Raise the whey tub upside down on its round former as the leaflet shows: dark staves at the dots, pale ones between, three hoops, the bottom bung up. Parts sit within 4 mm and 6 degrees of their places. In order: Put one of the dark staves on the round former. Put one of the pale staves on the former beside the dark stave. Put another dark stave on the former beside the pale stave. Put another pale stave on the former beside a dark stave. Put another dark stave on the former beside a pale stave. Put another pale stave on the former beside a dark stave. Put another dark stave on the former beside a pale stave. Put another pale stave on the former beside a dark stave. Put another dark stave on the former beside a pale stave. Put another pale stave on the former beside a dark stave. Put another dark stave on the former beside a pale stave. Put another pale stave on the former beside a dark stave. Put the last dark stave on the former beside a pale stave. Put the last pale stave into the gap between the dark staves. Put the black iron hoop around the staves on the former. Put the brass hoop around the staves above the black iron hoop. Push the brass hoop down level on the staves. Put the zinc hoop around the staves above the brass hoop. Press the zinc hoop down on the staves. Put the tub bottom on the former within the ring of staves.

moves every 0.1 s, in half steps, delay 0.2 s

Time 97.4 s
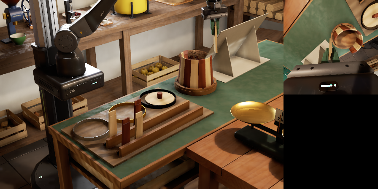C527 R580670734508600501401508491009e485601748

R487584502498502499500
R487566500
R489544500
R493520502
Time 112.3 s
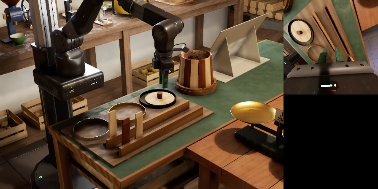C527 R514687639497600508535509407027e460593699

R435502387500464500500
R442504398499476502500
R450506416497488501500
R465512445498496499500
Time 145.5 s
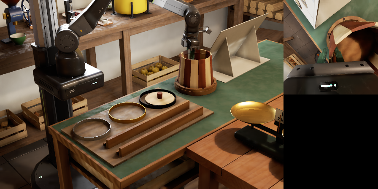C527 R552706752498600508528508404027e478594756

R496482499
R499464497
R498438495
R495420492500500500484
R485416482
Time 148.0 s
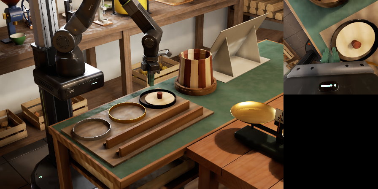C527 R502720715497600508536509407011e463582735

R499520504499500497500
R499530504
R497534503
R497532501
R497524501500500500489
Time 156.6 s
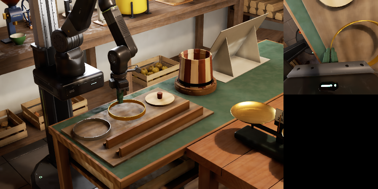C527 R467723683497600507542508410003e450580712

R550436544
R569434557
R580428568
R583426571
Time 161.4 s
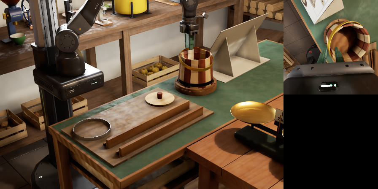C527 R551688749503600494541493409026e468586756

R499508496
R499512497
R499514497
R498514495
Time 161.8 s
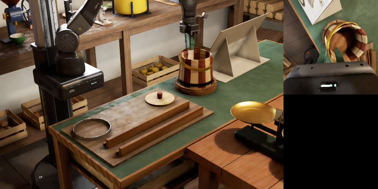C527 R551689748504600492542491409027e468586757

R498514495
R499514496
R500516494
R500524494
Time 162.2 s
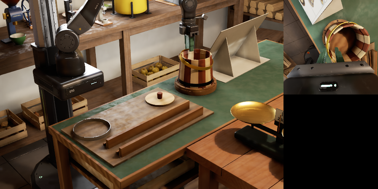C527 R551691748504600493542492409028e469586757

R500532494
R499536496
R499538496
R498540495
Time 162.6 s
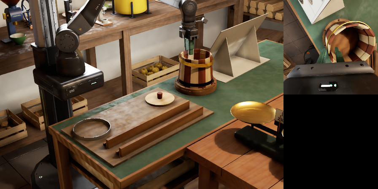C527 R551696749503600493542492409028e470588757

R499540496
R499534496
R499528496
R499518496
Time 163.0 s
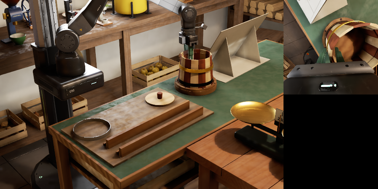C527 R551704749503600493542492409028e474591758

R499508497
R497500501
R497498503
hold
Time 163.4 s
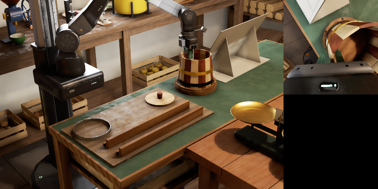C527 R550706750504600492542492409027e475592759

hold
R496482501
R495460502
R493430506
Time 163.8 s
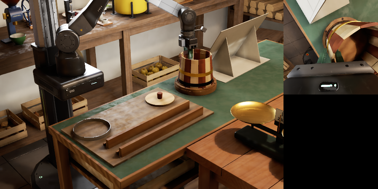C527 R550705750504600492541491409026e474591759

R492412505500500500485
R481412495
R465430479
R444462456
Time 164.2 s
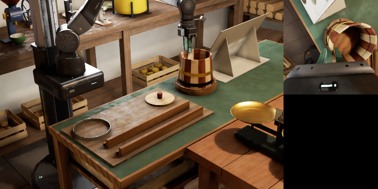C527 R548689751504600492542491410026e466584758

R427490437501502503500
R413512423503500503500
R405524416504500501500
R402528413504500501500
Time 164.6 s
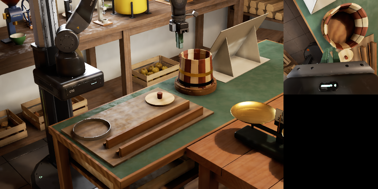C527 R534685738503600493541493409011e455576752

R402528413504500501500
R402530413503500503500
R400530412503500503500
R399528414503500503500
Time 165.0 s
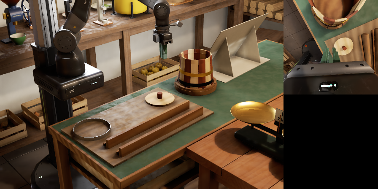C527 R513692719502600496541496409011e446572743

R399528414503500503500
R402528413504500501500
R403530411504500501500
R402530413505500504500
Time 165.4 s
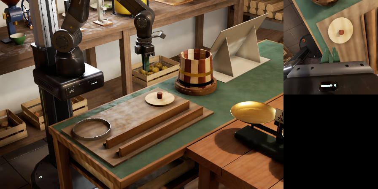C527 R495698703501600499542499409011e442570737

R402530413
R402530413503500503500
R402528413503500503500
R402528413503500503500
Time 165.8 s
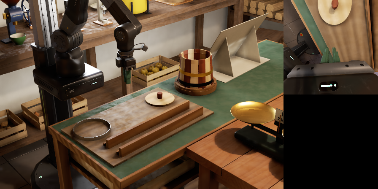C527 R471705682499600503542504409011e438571722

R403530411503500503500
R403530411503500503500
R405530412
R412528421501500503500
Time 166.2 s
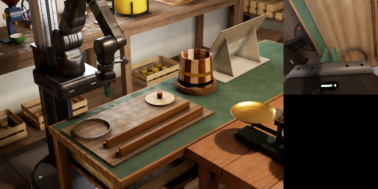C527 R450711663498600507541507409011e434575706

R425526432
R449526454
R471526474
R489516490
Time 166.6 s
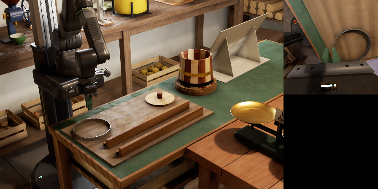C527 R434718649497600508541509409011e429581693

hold
R501500503
hold
hold
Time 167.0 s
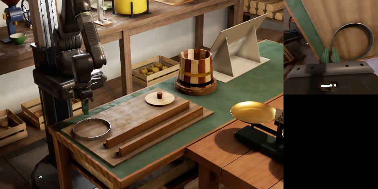C527 R433720647497600508541508409011e429582691

hold
R501498503
hold
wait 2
R499510502
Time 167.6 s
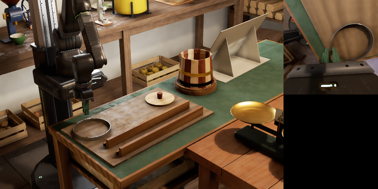C527 R433720648496600508541508409011e429582691

R499522504
R499532504
R499538504
R499534504
R498526506500500500489
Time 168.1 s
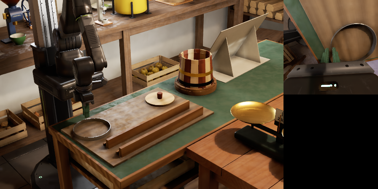C527 R433725648496600508541508409011e432586686

R499512504
hold
hold
R499500502
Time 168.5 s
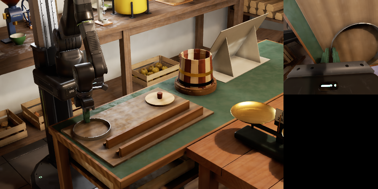C527 R433730648496600508541509409011e433588684

hold
R499496502
R499484502
R499466502
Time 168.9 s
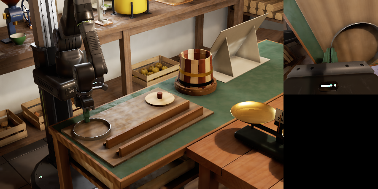C527 R433730648496600508541509409003e433588684

R502446505
R509434510
R530438524498498499500
R551450540498494499500
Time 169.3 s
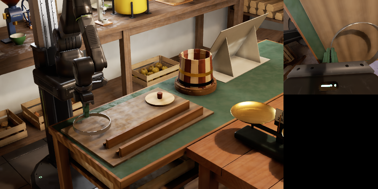C527 R434720649496600508541509409003e430582692

R573454557500486500500
R586450568500476500500
R591448572501464498500
R592448574501456498500
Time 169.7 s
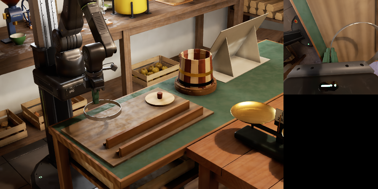C527 R448709660495600506551508414003e433575706

R593448572501454498500
R595448573501454498500
R593450572503454499500
R593452570500454500500
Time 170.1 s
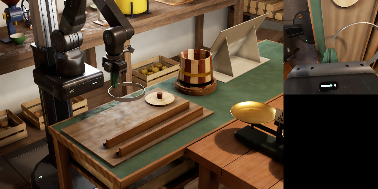C527 R466700673494600505573508432003e435571718

R593456570500454500500
R593460570501456498500
R592466570501456498500
R592472570501456498500
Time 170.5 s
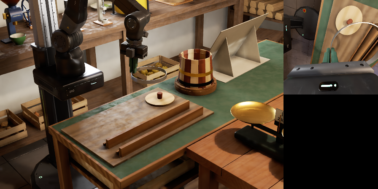C527 R488689691492600502593509464003e438569731

R590478567503458499500
R589482567503460499500
R587488564501460498500
R587492564501462498500
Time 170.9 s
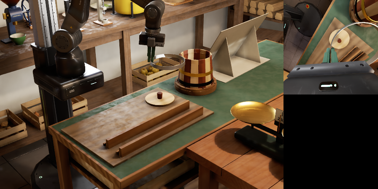C527 R508684705491600500599509495003e445572737

R584496563501468498500
R580500561501474498500
R576502560501480498500
R569504555501488498500
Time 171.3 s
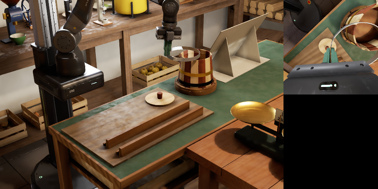C527 R526683719492600498598509520003e455576743

R553504541501494498500
R535504528
R515500512
R503498503
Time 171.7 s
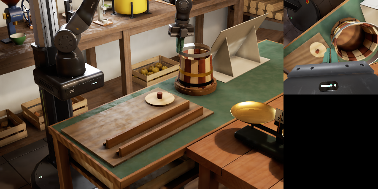C527 R539685728492600498596509526003e464582747

hold
hold
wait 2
R494498500
hold
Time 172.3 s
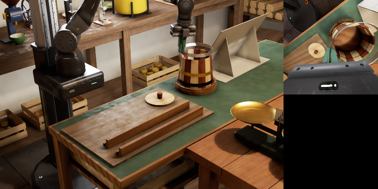C527 R539685729492600498596508526003e464582747

hold
hold
R498504499499500504500
R498510499497500508500
R500514500498500512500
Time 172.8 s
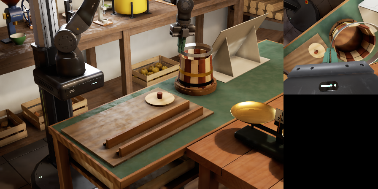C527 R539685729492600498596509526003e465582747

R500512500498500512500
R500514500497500509500
R497512501497500509500
R501508503497500514500
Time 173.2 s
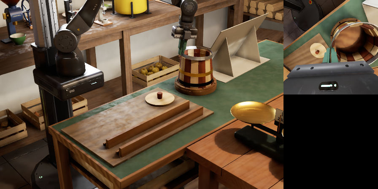C527 R539688729484599496595516525003e469586747

R504502501496498518523
hold
R502500501
R502500501500500500500
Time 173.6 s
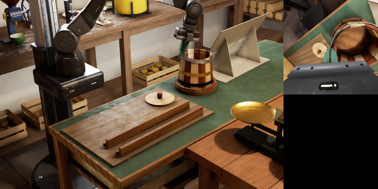C527 R540690729473596493593528525003e475591748

hold
hold
R496498501501500498500
R497496501502500490500
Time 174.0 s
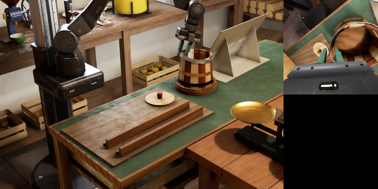C527 R540690729472596493592529525026e475591748

R500494500506500479500
R500492500511500466500
R502490501512500455500
R503490503510500461500
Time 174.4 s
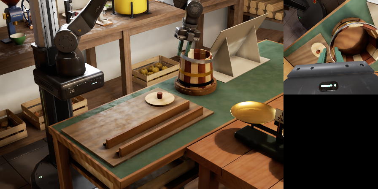C527 R541690729483598495595518526026e469586747

R505492504508500473500
R509498503504500484500
R510500502
R504504501
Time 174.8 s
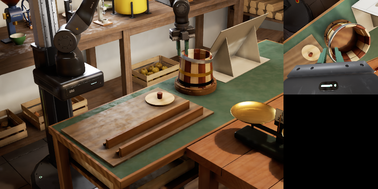C527 R542688730507600502596492526026e461580746

R502506501
R502510501
R500512500
R500514500
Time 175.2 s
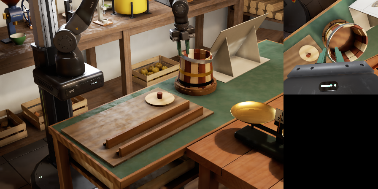C527 R543689730508600502596492526027e462581746

R502514501
R502512501
R502510501
R502510501
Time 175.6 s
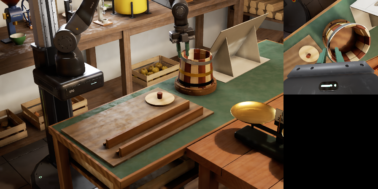C527 R542691730508600502596492526028e463581746

R502510501
R500508500
R498502499
R496498501
